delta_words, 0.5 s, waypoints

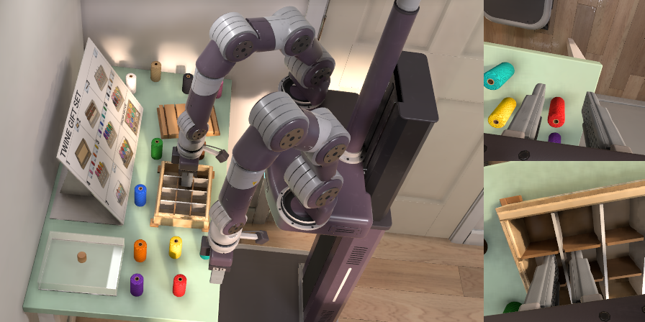R 38 1485 1119, -1 100 -1, -2 -1 -100, 18. L 119 1391 790, 0 100 0, -4 0 -100, 46. Base. Camera 1522, 10 77 62, 99 -13 0

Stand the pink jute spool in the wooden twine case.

R right 8 up 59 away 36 tipaway 0 open 34 L left 61 down 24 away 1 ccw 11 B500500500
